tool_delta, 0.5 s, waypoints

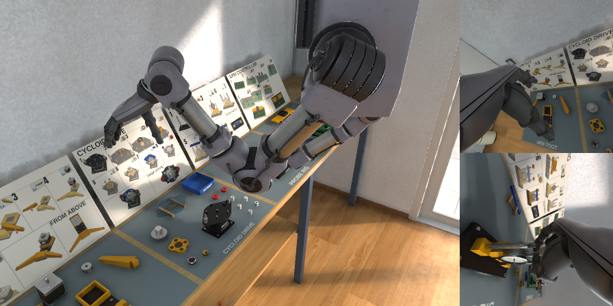R 190 805 1351, 45 68 58, -64 -21 74, 0, tips 15 35 109, 22 54 109, 5 45 63, -12 43 55, -28 40 51. L -249 458 824, 0 100 0, 99 0 -11, 96, tips 15 12 123, 26 -105 124, 5 -106 125, -16 -106 122, -40 -102 103. Base. Camera 911, -2 52 85, 100 3 0

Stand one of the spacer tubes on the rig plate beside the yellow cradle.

R500500499499500499508t500495500i501508500m500498507r500499506l500499504 L500500499 B500500500
